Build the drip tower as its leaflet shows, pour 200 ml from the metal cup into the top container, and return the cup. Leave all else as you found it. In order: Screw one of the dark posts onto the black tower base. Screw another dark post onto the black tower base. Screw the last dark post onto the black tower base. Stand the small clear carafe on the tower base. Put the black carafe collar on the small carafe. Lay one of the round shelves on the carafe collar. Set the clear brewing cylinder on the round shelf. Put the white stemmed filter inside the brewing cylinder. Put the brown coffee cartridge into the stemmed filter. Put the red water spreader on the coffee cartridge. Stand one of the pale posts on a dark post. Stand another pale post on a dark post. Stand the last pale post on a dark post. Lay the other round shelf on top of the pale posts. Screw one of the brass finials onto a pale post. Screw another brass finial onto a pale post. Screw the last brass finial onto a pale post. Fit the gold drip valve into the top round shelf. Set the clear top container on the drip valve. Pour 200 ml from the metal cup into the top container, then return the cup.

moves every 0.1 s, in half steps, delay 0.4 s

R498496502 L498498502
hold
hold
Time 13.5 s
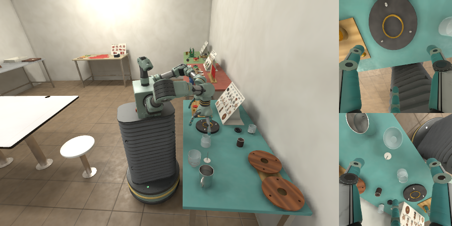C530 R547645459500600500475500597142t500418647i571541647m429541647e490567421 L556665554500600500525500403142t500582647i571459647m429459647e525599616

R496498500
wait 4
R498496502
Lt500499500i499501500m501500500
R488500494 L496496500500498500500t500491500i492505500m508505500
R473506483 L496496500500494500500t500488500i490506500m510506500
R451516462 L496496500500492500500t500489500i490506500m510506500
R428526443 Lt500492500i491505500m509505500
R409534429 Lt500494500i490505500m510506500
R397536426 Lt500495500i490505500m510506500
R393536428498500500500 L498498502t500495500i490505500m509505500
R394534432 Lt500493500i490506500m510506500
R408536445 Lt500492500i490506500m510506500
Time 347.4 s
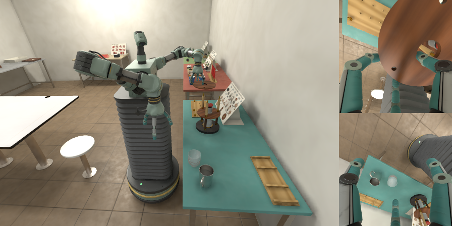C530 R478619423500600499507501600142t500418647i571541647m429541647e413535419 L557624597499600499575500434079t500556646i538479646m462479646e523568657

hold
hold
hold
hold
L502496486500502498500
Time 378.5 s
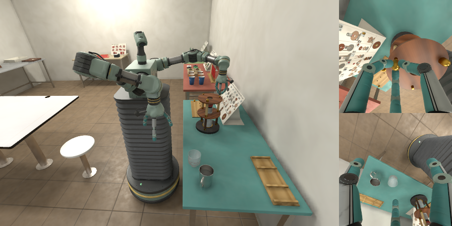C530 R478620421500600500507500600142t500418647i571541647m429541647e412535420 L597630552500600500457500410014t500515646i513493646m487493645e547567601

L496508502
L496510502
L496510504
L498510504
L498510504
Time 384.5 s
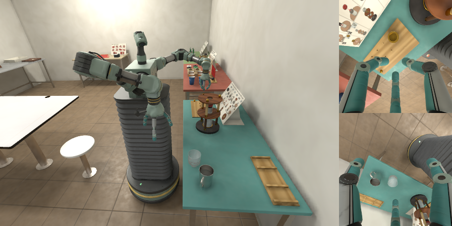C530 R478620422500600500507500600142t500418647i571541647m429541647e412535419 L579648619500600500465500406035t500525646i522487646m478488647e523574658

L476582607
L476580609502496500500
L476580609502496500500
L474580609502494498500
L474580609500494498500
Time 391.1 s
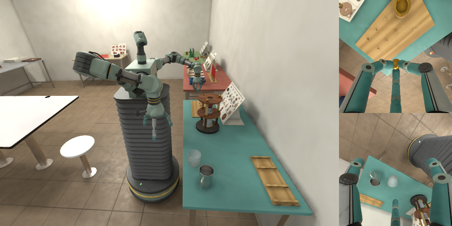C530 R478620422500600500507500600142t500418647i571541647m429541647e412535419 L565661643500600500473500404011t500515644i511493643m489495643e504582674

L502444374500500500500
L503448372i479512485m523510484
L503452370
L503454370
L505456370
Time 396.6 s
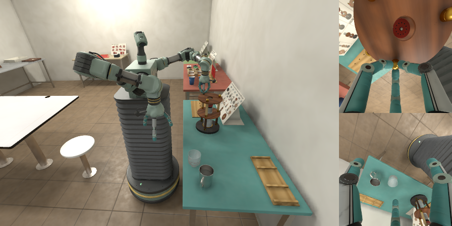C530 R478620421500600500507500600142t500418647i571541647m429541647e412535420 L567634568500600500473500404011t500514644i512493643m489494643e539568632

L496502502t500487493i482509489m518507489
L496506502t500496498i494503497m507503497
Lt500501500i501500500m499500500
Lt500502500i502499500m498499500
Lt500503500i502499500m498498500
Lt500503500i502499500m498498500
Li502499500
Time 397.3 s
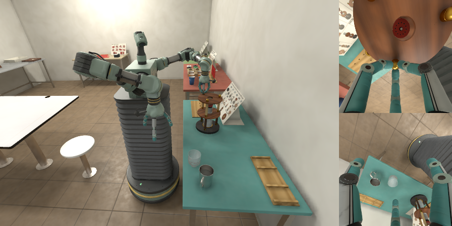C530 R478620421500600500507500600142t500418647i571541647m429541647e412535420 L567635567500600500473500404011t500514644i512492643m489494643e539568632

hold
Lt500502501i503499501m497498501
Lt500504502i504498502m495497502
L498488502t500505502i505498502m494497502
L498474502i504498502
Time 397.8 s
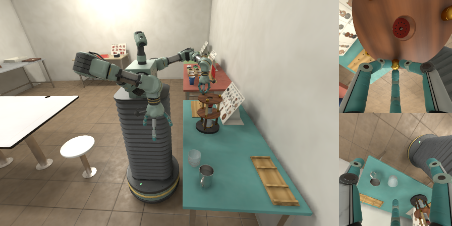C530 R478620421500600500507500600142t500418647i571541647m429541647e412535419 L567635568500600500473500404019t500518644i515490644m486492644e540569632

L500454508t500503501m497498501
L505442520m498499501
L511442542
L522454569i501500500
L529482593t500509500i508496500m492496500
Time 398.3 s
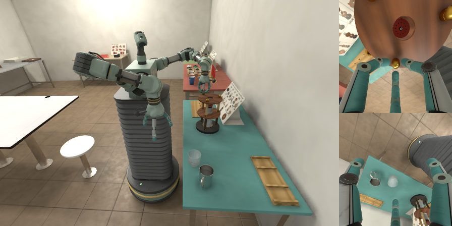C530 R478620421500600500507500600142t500418647i571541647m429541647e412535420 L567633568500600500473500404030t500523646i520488646m480489646e539568632

L534514605t500517500i515491500m485491500
L536546603t500520500i518490500m482490500
L533574593m487492500
L531592581
L529606571i503498500
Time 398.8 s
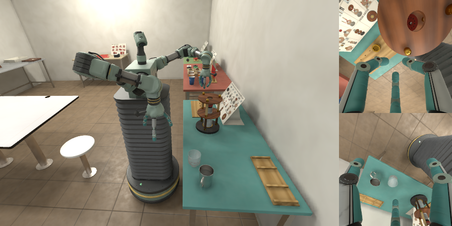C530 R478620421500600500507500600142t500418647i571541647m429541647e412535420 L570625577500600500473500404035t500526647i522487646m478487646e535562638

L526612561
L524616553
L524618547
L524620543
L523622541
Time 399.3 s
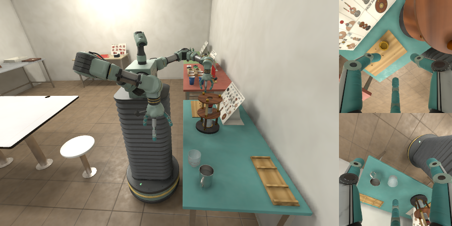C530 R478620422500600500507500600142t500418647i571541647m429541647e412535419 L578639596500600500473500404075t500546647i539478646m461477646e531571648

L521624537
L521622533
L519618529
L515604523
L509582516
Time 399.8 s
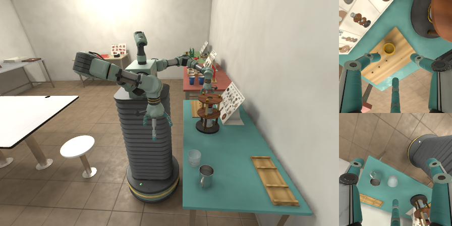C530 R478620422500600500507500600142t500418647i571541647m429541647e412535419 L584668606499600500473500404076t500546647i540477647m460477646e531585649

L504552510
L500526504
hold
hold
hold
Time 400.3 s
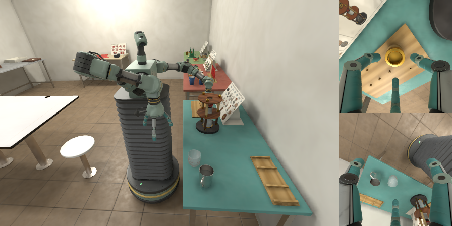C530 R478620422500600500507500600142t500418647i571541647m429541647e412535420 L587689611499600500473500404076t500546647i540477647m460477646e533600645

L498510502
L498522502
L498532500
L498532500
L498528500
L498524500
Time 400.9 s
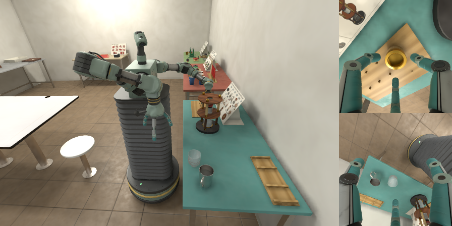C530 R478620422500600500507500600142t500418647i571541647m429541647e412535420 L587693612500600500473500404076t500546647i540477647m460477646e533602644

hold
L498506500
hold
hold
hold
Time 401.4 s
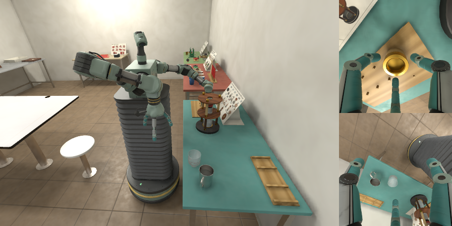C530 R478620422500600500507500600142t500418647i571541647m429541647e412535419 L587699612500600500473500404076t500546647i540477647m460477646e533607642

Lt500492500i493504500m507504500
Lt500488500i490506500m510506500
Lt500488500i490506500m510506500
Lt500495499i494504499m506504499
Lt500490497i487508496m513508496
Lt500483494i479512491m521512491
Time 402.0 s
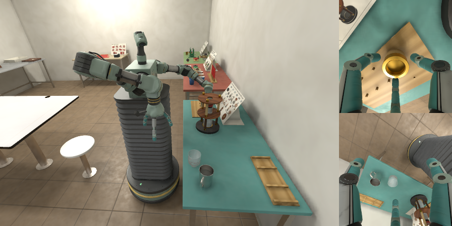C530 R478620422500600500507500600142t500418647i571541647m429541647e412535420 L587700612500600500473500404074t500545647i539478647m461477647e533607641

Lt500482494i477513491m522513491
Lt500482494
Li479512491
hold
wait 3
L498494500
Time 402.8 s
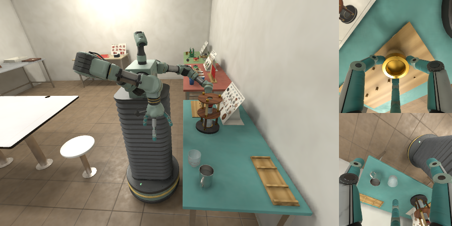C530 R478620422500600500507500600142t500418647i571541647m429541647e412535420 L587701612500600500473500404053t500535646i530483646m470483646e533607641

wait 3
L498480500
L498462500i480513491
L498444502
L498434500498498500500
L496418496498492500500
L498402488500486500500
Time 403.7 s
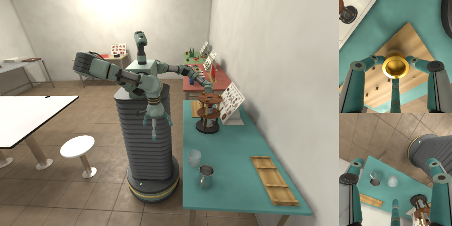C530 R478620422500600500507500600142t500418647i571541647m429541647e412535420 L587700611500600500473500404053t500535646i530483646m470483646e533607641

L495394480500482500500
L493394472500480500500
L494388488500478500500
L494382510500478500500
L497376536500476500500
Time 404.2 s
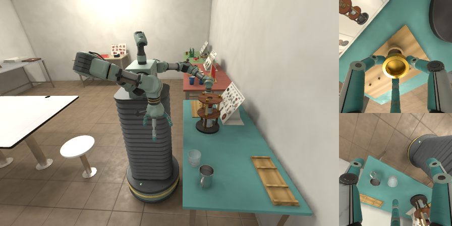C530 R478620422500600500507500600142t500418647i571541647m429541647e412535420 L587686611500600500476500403053t500535646i530483646m470483646e532598646

L496376552500476502500
L496376562500474502500
L496378566500474502500
L498378568500476500500
L496380570500476500500
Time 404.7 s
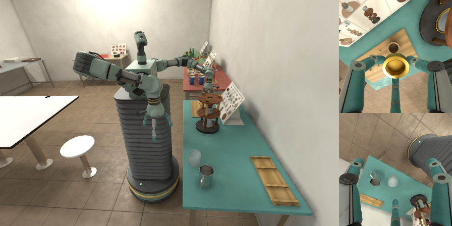C530 R478620421500600500507500600142t500418647i571541647m429541647e412535420 L587663610501600500492500400053t500535646i530483646m470483646e531585650

L496380570500476500500
L497384572500476500500i480514492m521514492
L497388572500476500500
L498396570500476500500
L498416560500480500500
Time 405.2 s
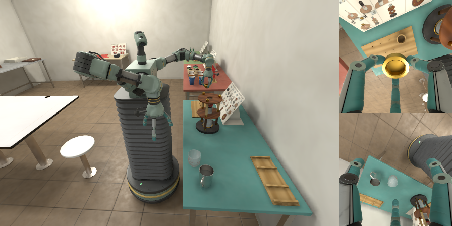C530 R478620422500600500507500600142t500418647i571541647m429541647e412535420 L586638623500600500510500400053t500535646i530483646m470483646e524572656

L498442546502486500500
L497468528i480513492m519513492
hold
hold
hold
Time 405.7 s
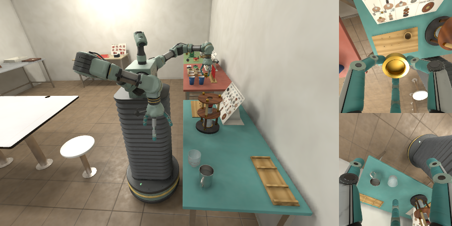C530 R478620422500600500507500600142t500418647i571541647m429541647e412535419 L586616638500600499527499404053t500535646i530484646m470483646e519561659

hold
hold
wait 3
B500498500
B500492500
L496496498 B500483500
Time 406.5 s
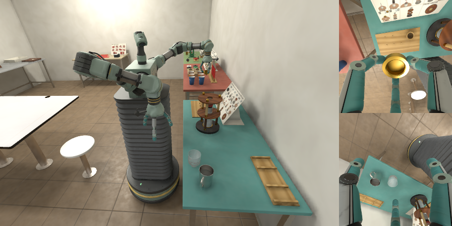C530 R478620422500600500507500600142t500418647i571541647m429541647e412535419 L586612642500600500530500405053t500535646i530484646m470483646e518559659

B500473500
B500464500
B500456499
B500449499
B499443499
B499438500
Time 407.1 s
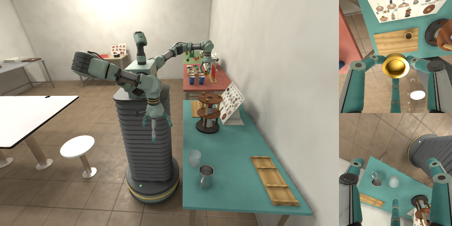C530 R478619419500600499507501600142t500418647i571541647m429541647e412536413 L586613639500600500530500405053t500535646i530484646m470483646e517559653

B500435500
B500433500
B500431499
Lt500483494i481513492m518514492 B499431499
B500433499
